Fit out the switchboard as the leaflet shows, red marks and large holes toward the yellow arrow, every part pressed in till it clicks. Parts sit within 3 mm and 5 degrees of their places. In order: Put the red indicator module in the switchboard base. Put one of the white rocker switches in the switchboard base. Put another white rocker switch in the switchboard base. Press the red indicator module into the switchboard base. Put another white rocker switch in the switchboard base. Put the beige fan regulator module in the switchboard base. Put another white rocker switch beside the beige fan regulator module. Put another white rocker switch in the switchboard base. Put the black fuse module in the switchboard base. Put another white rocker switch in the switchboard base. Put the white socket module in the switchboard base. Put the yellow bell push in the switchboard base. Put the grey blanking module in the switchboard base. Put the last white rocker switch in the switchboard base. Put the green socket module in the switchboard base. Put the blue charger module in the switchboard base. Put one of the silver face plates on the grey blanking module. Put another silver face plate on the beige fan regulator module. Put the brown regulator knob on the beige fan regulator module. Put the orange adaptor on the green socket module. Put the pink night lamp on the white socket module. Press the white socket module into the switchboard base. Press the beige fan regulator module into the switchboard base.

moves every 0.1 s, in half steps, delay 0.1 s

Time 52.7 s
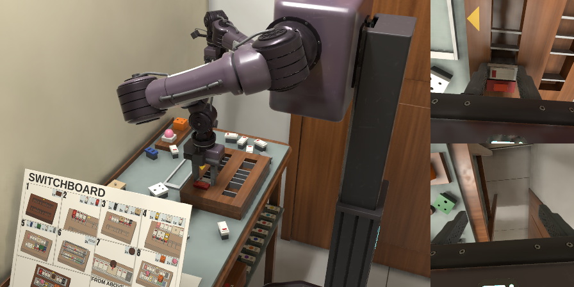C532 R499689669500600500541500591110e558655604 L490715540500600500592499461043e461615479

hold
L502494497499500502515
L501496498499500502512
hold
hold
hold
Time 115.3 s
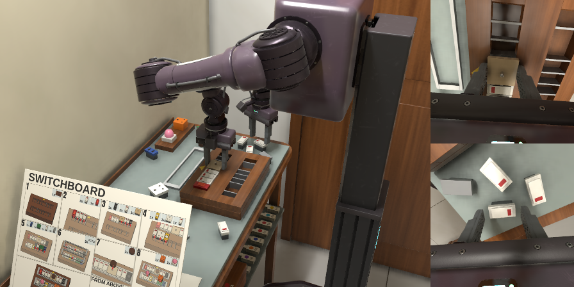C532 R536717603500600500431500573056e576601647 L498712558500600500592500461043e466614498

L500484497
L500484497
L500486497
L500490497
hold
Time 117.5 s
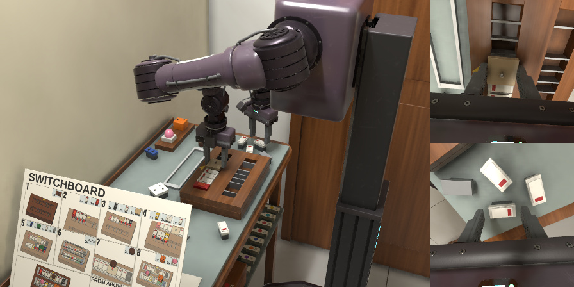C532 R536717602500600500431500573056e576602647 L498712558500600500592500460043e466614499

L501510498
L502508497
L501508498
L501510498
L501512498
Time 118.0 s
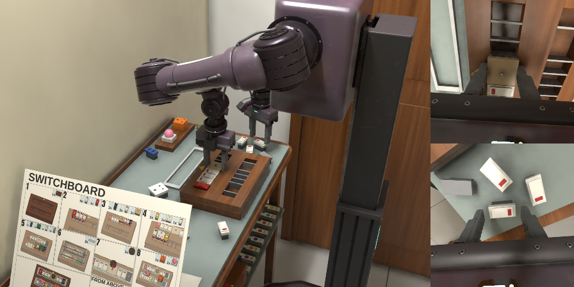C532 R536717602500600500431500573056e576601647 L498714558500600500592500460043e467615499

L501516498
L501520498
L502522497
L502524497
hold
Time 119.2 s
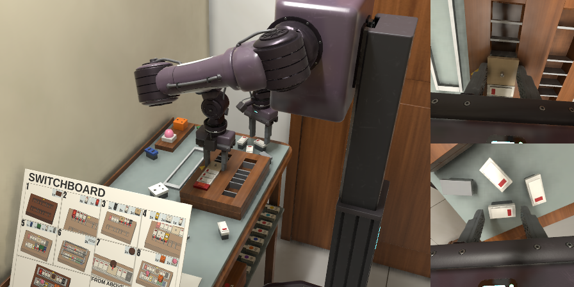C532 R536717603500600500431500573056e576602647 L498714558500600500592500460043e467615498

hold
hold
L502496497
hold
hold
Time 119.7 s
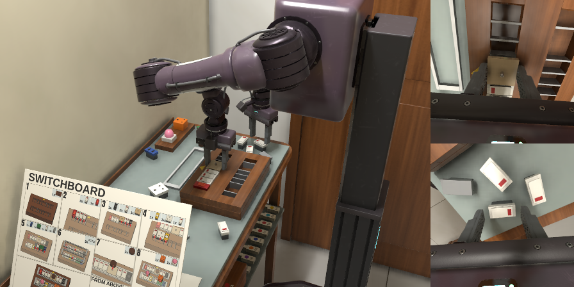C532 R536717603500600500431500573056e577601647 L498713558500600501592500460043e466615498

hold
L502492497
L502484497
L502482497
L502482497
L502480497
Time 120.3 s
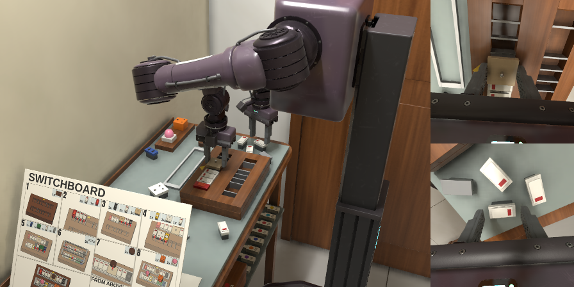C532 R536717603500600500431500573056e576602647 L498710558500600501592501460043e466613498

L502482497
L498488496
hold
hold
L501500498
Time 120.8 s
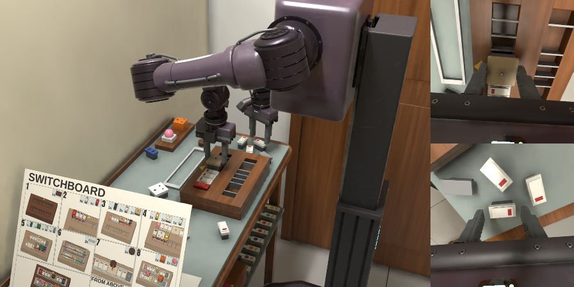C532 R536717603500600500431500573056e576602647 L498708558500600501592500460043e465612497

hold
hold
L501504498
L501508498
L501508498499498502500
L500508500
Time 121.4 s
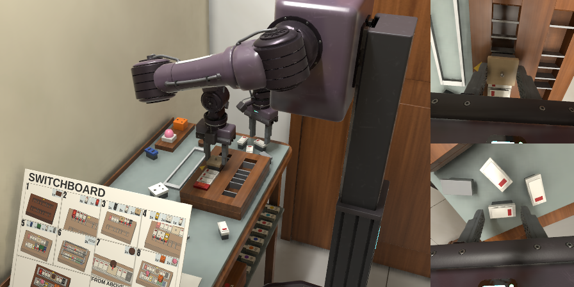C532 R536717603500600500431500573056e576602647 L499709558500600500592500461043e466613498

L501508498
L501508498
L501510498e501500506
L501510498
L501510498
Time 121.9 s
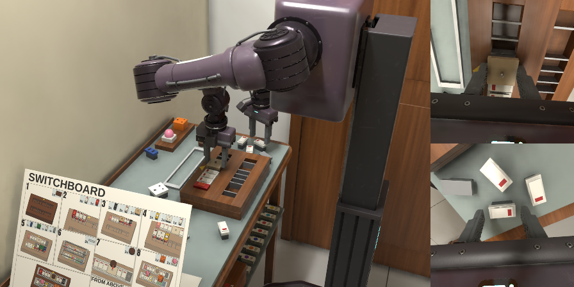C532 R536717603500600500431500573056e577602647 L498712558499600500592501461043e466614499

L502510501
hold
L503500500501500498500
hold
hold
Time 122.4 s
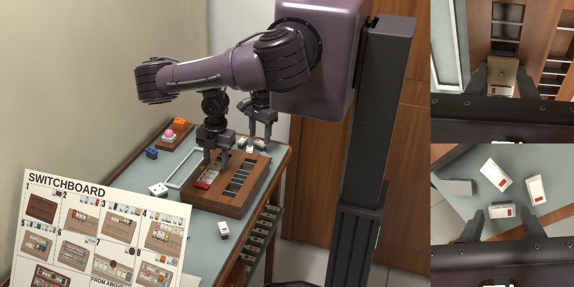C532 R536717603500600500431500573056e577602647 L498714558500600500592500461043e466614499

L503500500
L501504498
L501504498
L501504498
L500506500
L500508500
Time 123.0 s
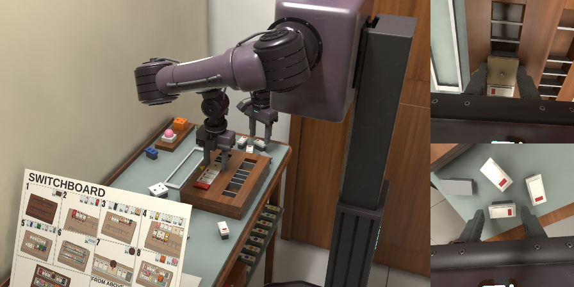C532 R536717602500600500431500573056e577602647 L498714558500600500592500461043e467615499

L500510500
L500514500
L500516500
L500518500501500498500
L500520500
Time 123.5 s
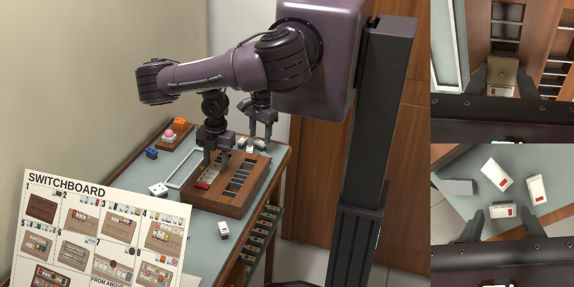C532 R536717602500600500431500573056e576602647 L498714558500600500592500461043e467615499

L500524500
hold
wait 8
L500520500
L500516500
L500510500
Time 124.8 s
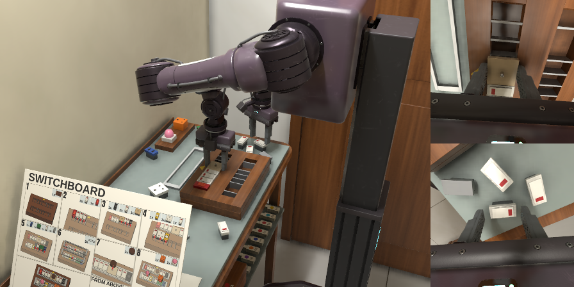C532 R536717602500600500431500573056e576602647 L498714558500600500592500461043e467615499

L500506500
L500504500
L501500498
hold
L500496500
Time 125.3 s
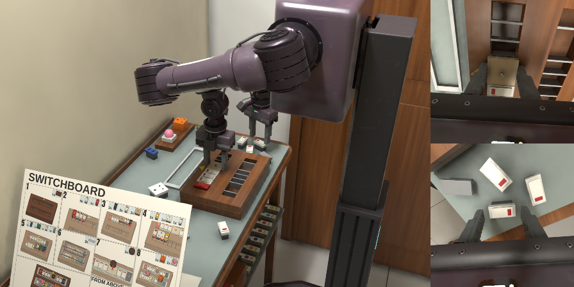C532 R536717603500600500431500573056e577602647 L498714558500600500592500461043e466615499

hold
L500494500
hold
hold
hold
L501496498501500498515
L501498498501500498513
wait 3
L501498498
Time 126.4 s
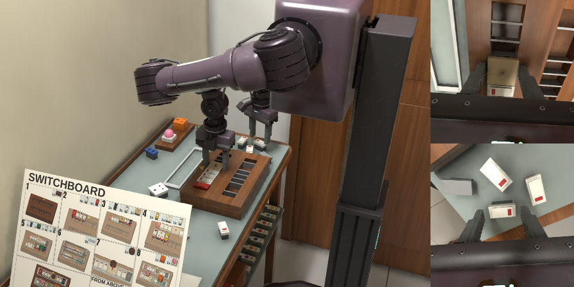C532 R536717603500600500431500573056e577602647 L498714558501600500592500461056e466615498

L502484497
L501470496
L501464496
L496466492
L466478476499490502500
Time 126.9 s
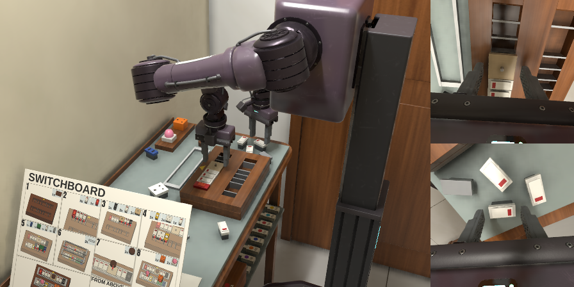C532 R536717603500600500431500573056e577602647 L498708558501600501592499461056e465612497

L436490459499478502500e477482449
L414496451500474500500
L408496449500474500500
L408498449500472500500
L412498452500472500500
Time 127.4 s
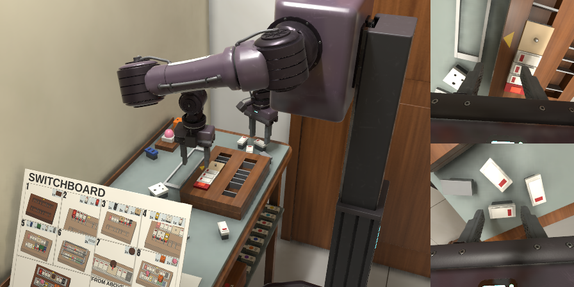C532 R536717602500600500431500573056e577602647 L478706547500600500598500480056e459608480

L413496453500474500500
L412496452500474500500e495484452
L411498449500472500500
L410500448499472502500
L412504447499474502500
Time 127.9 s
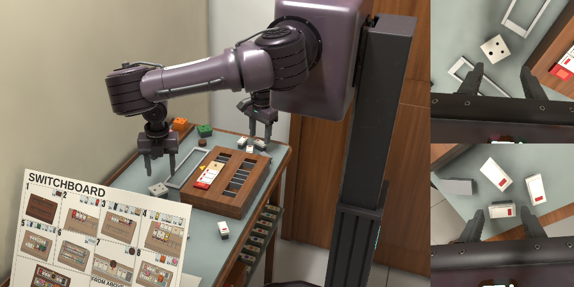C532 R536717603500600500431500573056e576601647 L454705534501600500600499507056e458605466

L413506450500474500500
L413510450500472500500
L412514452500472500500
L414516451502472501500
L417516451500472503500e499504509
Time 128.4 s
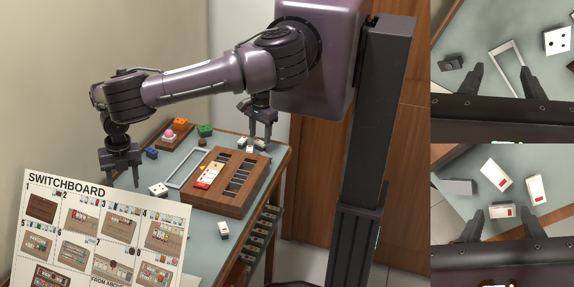C532 R536717602500600500431500573056e577601647 L429708521501600500595499532056e458606462

L421516453499474502500
L430516460500476500500
L453524469500484500500
L474528479500490503500
L491520489
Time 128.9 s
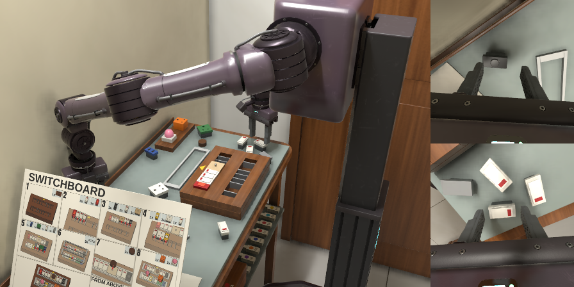C532 R536717602500600500431500573056e577602647 L411714511501600500586499551056e459609467

hold
hold
L503498500
hold
R503504500
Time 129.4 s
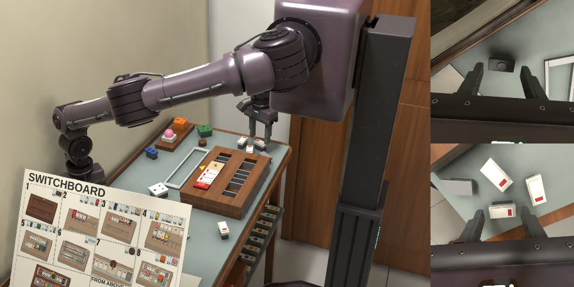C532 R536717602500600500431500573056e577602647 L410716510500600500585500552056e459610467

R504510498
R506514499
R504514501
R504514501
R503514500
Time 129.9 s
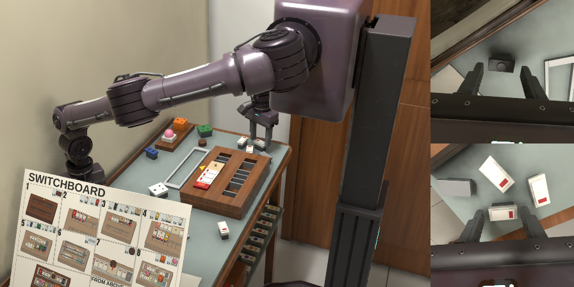C532 R537720603500600500431500573056e576603647 L410716510500600500585500552056e459610467

hold
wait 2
R501500498500500500460
R501500498500500500460
R501498498500500500460
hold
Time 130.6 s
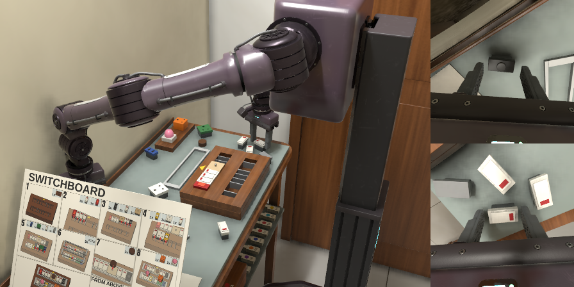C532 R537722603500600500431500573056e576604646 L410716510500600500585500552056e459610467

hold
R501500498500500500460
R501500498500500500490
R503500500500500500490
R503500500500500500490
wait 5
R504480498
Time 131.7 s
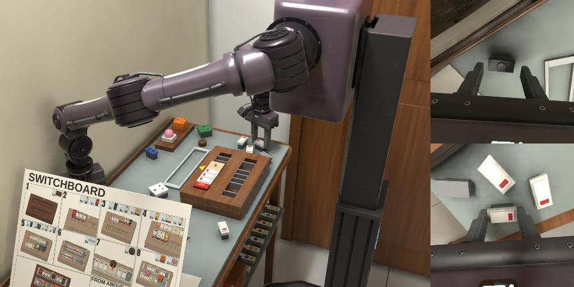C532 R537722603500600500431500573044e576604646 L410716510500600500585500552056e459610467

R504462498
R500454500
R498456496500498500500
R480458476500492500500
R461460452500484500500
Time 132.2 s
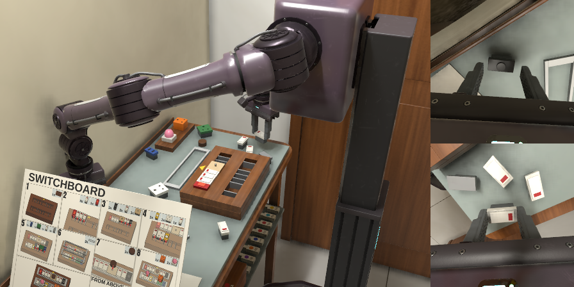C532 R535710601500600500430500571044e578600647 L410716510500600500585500552056e459610467

R447464440500480500500
R443470435501480498500e393506488
R442484434500480500500
R442494434500480500500
R438498431500480500500
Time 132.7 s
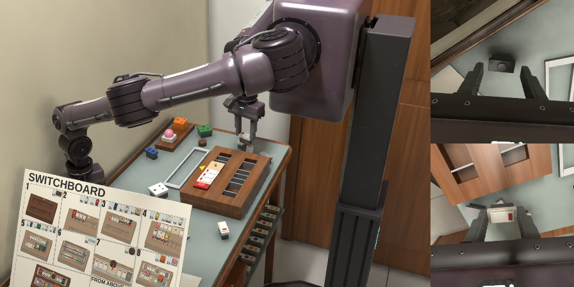C532 R519705584500600500417500556044e552603642 L410716510500600500585500552056e459610467

R436500432500480500500e400512451
R437500433499482502500
R441498435499482502500
R456504449500486500500
R470508466500490500500
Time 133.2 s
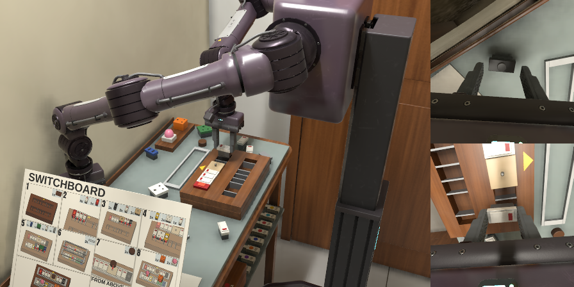C532 R503705567500600500409500542044e530607629 L410716510500600500585500552056e459610467

R486506485
hold
hold
hold
hold
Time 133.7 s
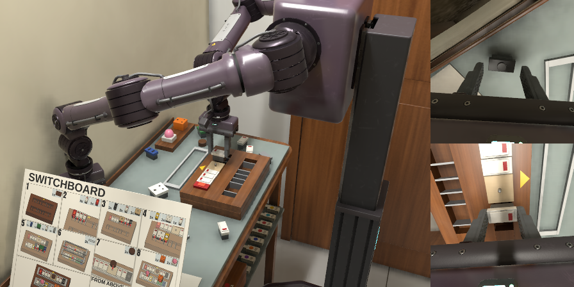C532 R501706565500600500408500540044e528607627 L410716510500600500585500552056e459610467

hold
hold
hold
R505498503
hold
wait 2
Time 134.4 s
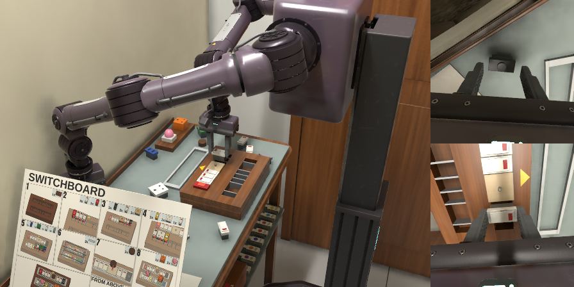C532 R501706565500600500408500540044e528607627 L410716510500600500585500552056e459610467

R504502501
R506504502502500501500
R506510502
R504514501
hold
hold
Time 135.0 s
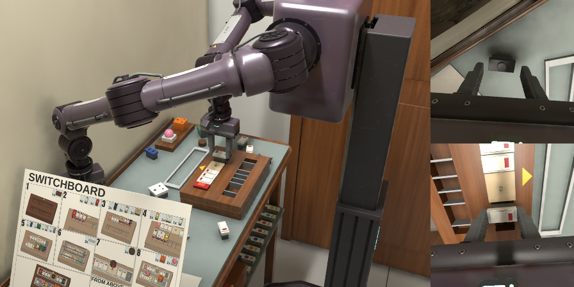C532 R502708565500600500408500540044e528609627 L410716510500600500585500552056e459610467

hold
R501500498
R501502498499498502500
R501504498
R502504501498500499500
R502504501
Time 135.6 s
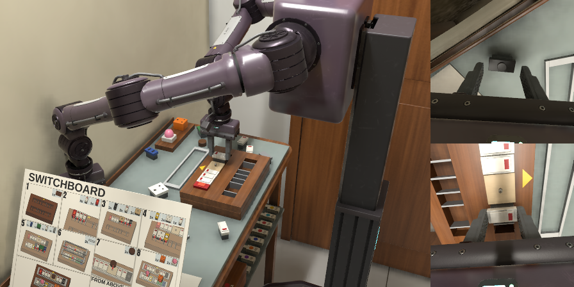C532 R501709565499600500408500539044e528609627 L410716510500600500585500552056e459610467

R500506500
R500508500
R501506498
R503504500
hold
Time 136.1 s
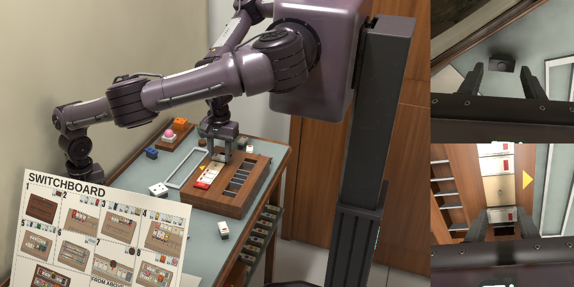C532 R501711565500600500408500539044e528610626 L410716510500600500585500552056e459610467

hold
R502506501e497498498
R504512501
R504514501
R503514502
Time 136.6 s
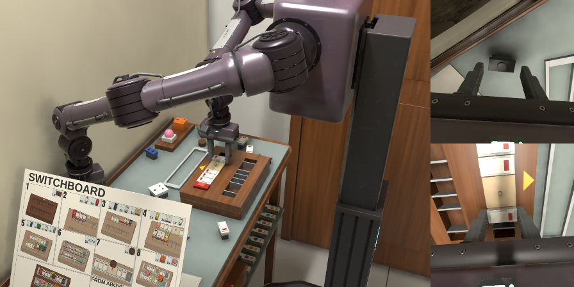C532 R501712565500600499408500539044e528610626 L410716510500600500585500552056e459610467

R503514502
R503518502
R503522502
R503522502
R503518502
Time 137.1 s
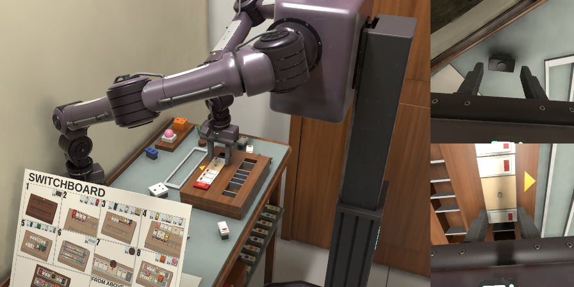C532 R501714565500600499408500539044e528611626 L410716510500600500585500552056e459610467

R503522502
hold
hold
hold
hold
R503518502
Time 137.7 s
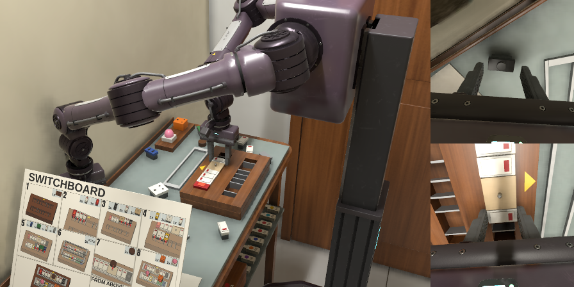C532 R501714565500600500408500539044e528611626 L410716510500600500585500552056e459610467

R503512502
R505508503
R505504503
R505502503
R503500502
R504498501
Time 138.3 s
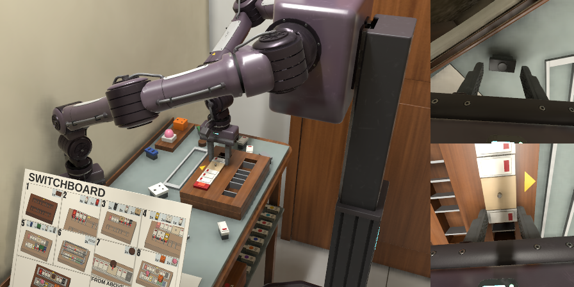C532 R501714565500600499408500539044e528611626 L409716510500600500585500552056e459610467

hold
R504496501
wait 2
R504500501500500500515
R504502501500500500510
hold
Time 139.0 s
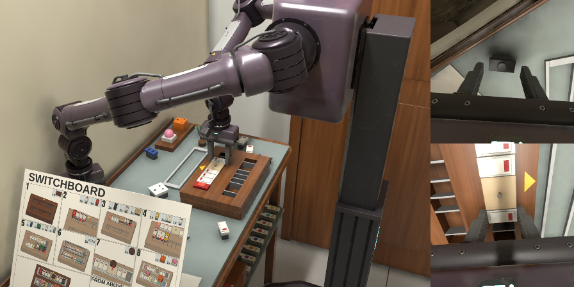C532 R501714565500600499408500539044e528611626 L410716510500600500585500552056e459609467

hold
hold
R502496501
R502486501
R502474501
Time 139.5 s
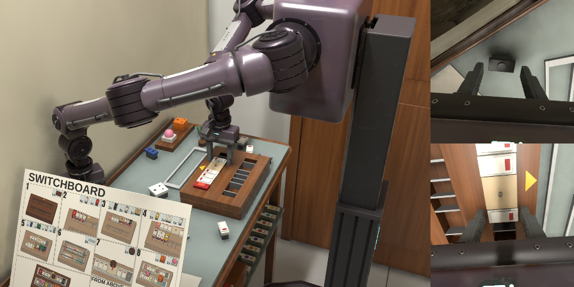C532 R501714565500600499408500539054e529611626 L410716510500600500585500552056e459610467

R502468501500502500500
R505470503500504500500
R514482515500516500500
R524494525500530500500e524494522
R530500531500536500500
